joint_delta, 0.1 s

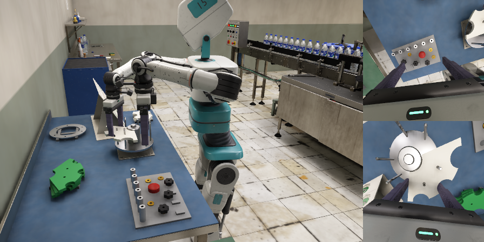R joints 101 -4 -106 59 -72 81 -100, 516 50 132, 0 0 -100, 33 94 0, 97. L joints -19 108 34 113 112 -96 33, 360 388 255, 0 0 -100, 0 -100 0, 128. Torso joints 404. Base. Camera 324 1375 699, -9 -92 -37, -100 10 1

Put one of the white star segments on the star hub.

R463498483500478466503490 B500500500
